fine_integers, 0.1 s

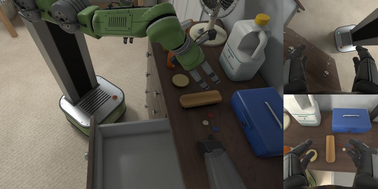R 785 11 1066, 43 49 -76, 75 -66 0, 96, tips 18 -56 147, 18 56 147, -18 55 147, -18 -56 147. L 309 98 955, -4 -37 -93, -98 20 -3, 126, tips 18 74 147, 18 -74 147, -18 -74 147, -18 74 147. Camera 887 -457 1505, -37 48 -80, 79 62 0
78489,1079,106622,-24572,-11178,-9164,9555,1843,-5590,14664,1842,5565,14687,-1842,5546,14680,-1842,-5566,14686,30937,9821,95452,17903,-22061,3838,12610,1842,7401,14657,1842,-7409,14653,-1842,-7409,14653,-1842,7409,14653

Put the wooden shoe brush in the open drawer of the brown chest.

78536,1053,104335,-24574,-11169,-9170,9570,1843,-5632,14718,1842,5589,14702,-1842,5604,14699,-1842,-5586,14702,30892,9871,93209,17900,-22082,3844,12610,1842,7402,14656,1842,-7410,14652,-1842,-7410,14652,-1842,7410,14652
